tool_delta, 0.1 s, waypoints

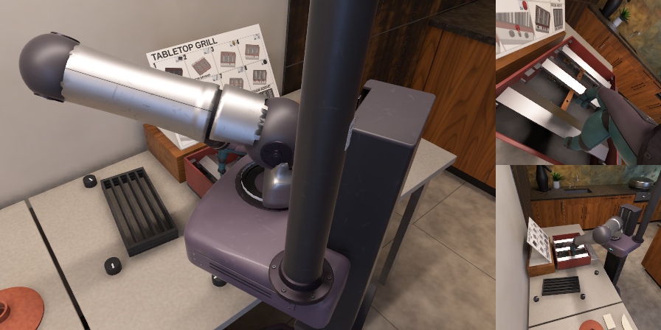R -29 686 819, 0 100 -2, 79 1 61, 71, tips 15 4 124, 24 90 125, 6 90 125, -10 40 66, -21 39 59. Base. Camera 833, 0 64 77, 100 -1 0

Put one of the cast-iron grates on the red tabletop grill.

R523441476500500500509t500496500i500503500m500503500r500500499l501500499 B500501500
